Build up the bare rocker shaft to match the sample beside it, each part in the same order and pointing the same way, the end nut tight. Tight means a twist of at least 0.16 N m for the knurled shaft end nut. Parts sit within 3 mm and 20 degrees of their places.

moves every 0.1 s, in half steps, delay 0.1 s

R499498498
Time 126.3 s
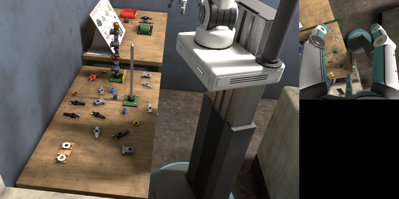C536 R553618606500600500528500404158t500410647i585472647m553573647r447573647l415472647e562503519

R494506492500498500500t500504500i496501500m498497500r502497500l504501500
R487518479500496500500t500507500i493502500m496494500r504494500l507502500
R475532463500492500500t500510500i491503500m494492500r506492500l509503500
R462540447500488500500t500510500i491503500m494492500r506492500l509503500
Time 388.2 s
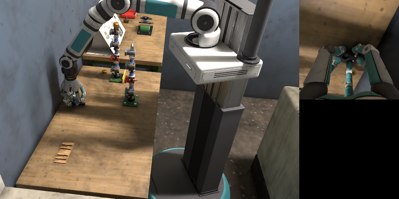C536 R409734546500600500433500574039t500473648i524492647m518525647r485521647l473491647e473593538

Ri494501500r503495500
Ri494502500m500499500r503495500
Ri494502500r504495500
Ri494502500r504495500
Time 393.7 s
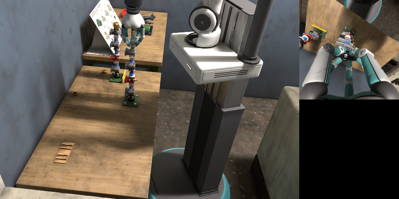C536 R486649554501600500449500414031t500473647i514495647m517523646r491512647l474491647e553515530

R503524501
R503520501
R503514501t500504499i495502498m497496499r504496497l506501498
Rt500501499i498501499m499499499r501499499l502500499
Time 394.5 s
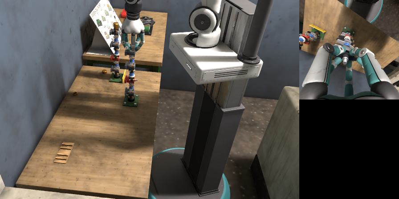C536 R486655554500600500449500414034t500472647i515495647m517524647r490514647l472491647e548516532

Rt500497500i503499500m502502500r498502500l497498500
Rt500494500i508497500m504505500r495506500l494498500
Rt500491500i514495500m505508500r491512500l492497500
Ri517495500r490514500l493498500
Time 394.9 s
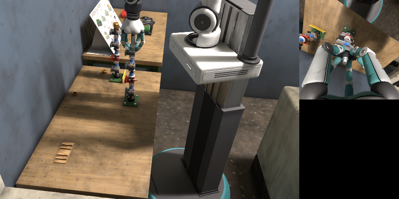C536 R486655554500600500449500414040t500469647i518494647m519527647r488516647l470490647e548516532

Rt500497500m502503500l497499500
Rt500501500
R501490502m499499500l501501500
R500480500m499498500
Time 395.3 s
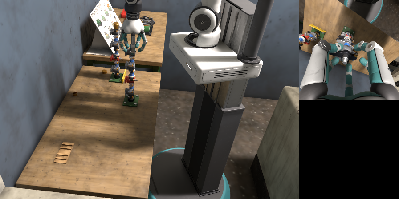C536 R486655554500600500449500414059t500463647i534489647m523532647r479529647l464488647e548516532

R500466500m499498500
R498456501t500499500i501500500r500501500l499500500
R475450499t500495500i504499500m502503500r498504500l496499500
R445452497500498500500t500492500i507497500m504506500r496506500l493498500
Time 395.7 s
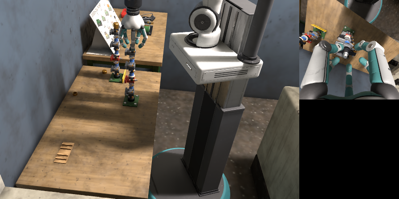C536 R485649554500600500449500414058t500464647i535489647m522530647r478530647l465489647e554515530

R416480498500496500500t500490500i510497500m506508500r494508500l490497500
R397514501t500489500i511496500m507509500r493509500l489496500
R394542504498496501500t500491500i509497500m506507500r494508500l491497500
R402558510498496501500
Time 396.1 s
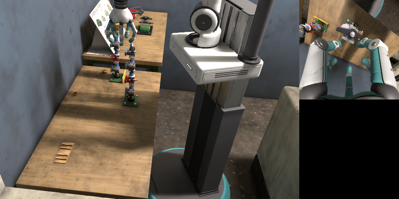C536 R469644554500600500450501413078t500452647i545486647m528538647r472538647l455486647e544516532

R410568517501496502500
R417576522501496502500
R424584523499496503500m500501500
R430588522499496503500
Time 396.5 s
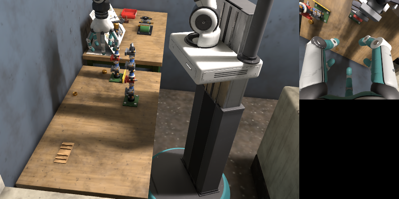C536 R448659557501600500453501412089t500447647i550484647m531542647r469543647l450484647e519526538

R436590524501496502500
R439590526501496502500
R442594527500496504500
R446596530500496504500
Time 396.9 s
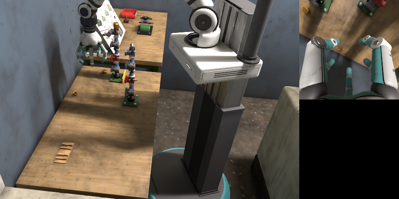C536 R433679562501600500456500410089t500447647i550484647m531543647r469543647l450484647e500541544

R451596532501496502500
R455596532501494502500
R466592531
R476584528501496502500
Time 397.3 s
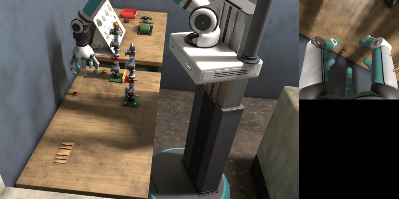C536 R422700568501600500459500409089t500447647i550484647m531543647r469543647l450484647e486561549

R485566523
R493548517
R498526510
R502510504
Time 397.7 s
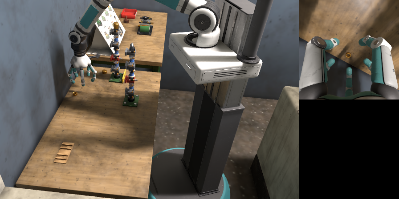C536 R417715573501600500461500408089t500447647i550484647m531543647r469543647l450484647e481575553

hold
R503498501
hold
hold
hold
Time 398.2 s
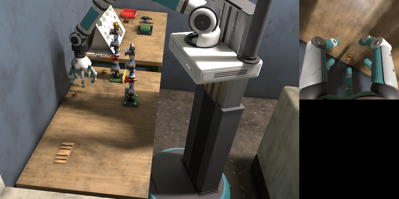C536 R417717574500600500461500408089t500447647i550484647m531543647r469543647l450484647e480577553

hold
hold
R504496498
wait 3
R502522499
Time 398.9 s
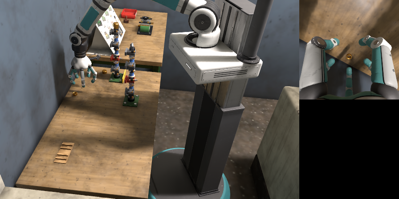C536 R417717573500600500461500408089t500447647i550484647m531543647r469543647l450484647e480576553

R502544499
R501552497
R499546498
R502538499
